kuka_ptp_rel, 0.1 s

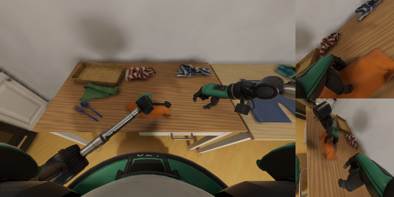R joints 24 101 -43 133 90 -29 -11, 352 -256 973, 3 2 -100, 71 71 3, 22, tips 15 21 124, 15 73 126, 6 43 74, -10 40 66, -21 39 59. L joints 16 14 -50 107 -12 -80 52, 419 -3 837, 4 0 -100, -100 0 -4, 58, tips 15 -9 125, 21 -82 125, 4 -82 125, -12 -83 122, -27 -82 109. Torso joints 329. Base. Head 0 52. Camera 95 0 1376, 58 0 -82, 0 -100 0

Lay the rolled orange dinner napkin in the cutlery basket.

R: GRIP(22.8)
L: GRIP(50.4)
L: SET_thumb({thumb_x 0.0, thumb_y -2.0, thumb_z 0.0})
L: SET_index({index_x 0.0, index_y 1.8, index_z 0.0})
L: SET_middle({middle_x 0.0, middle_y 1.6, middle_z 0.0})
L: SET_ring({ring_x 0.0, ring_y 1.8, ring_z 0.0})
L: SET_little({little_x 0.0, little_y 1.6, little_z -0.1})
